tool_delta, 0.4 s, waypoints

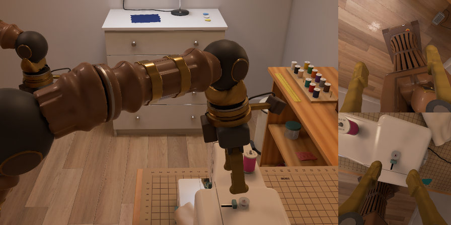R 116 409 484, 18 98 1, 3 0 -100, 46. L -318 497 788, 0 100 0, 72 0 -69, 100. Camera 777, 0 51 86, 100 0 0

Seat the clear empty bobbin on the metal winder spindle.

R468501466500500500554 L500500500500500500500
